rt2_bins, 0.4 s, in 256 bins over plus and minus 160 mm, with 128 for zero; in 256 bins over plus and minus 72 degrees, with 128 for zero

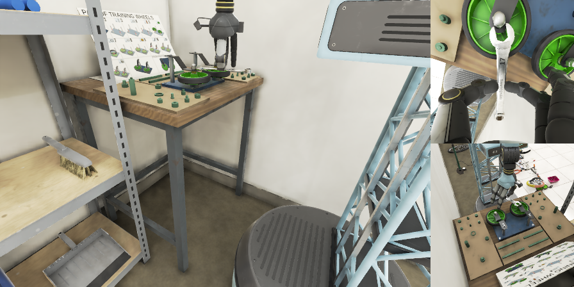R 505 -135 886, 3 -10 -99, 31 -94 11, 9, tips 0 -19 158, 30 94 176, 0 14 161, -30 95 176. Base. Camera 149 585 1012, 40 -78 -49, -88 -48 3

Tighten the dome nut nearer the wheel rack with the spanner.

0 131 130 127 128 128 128 255 128 128 128 128 128 128 128 128 128 128 128 128 128 128 128
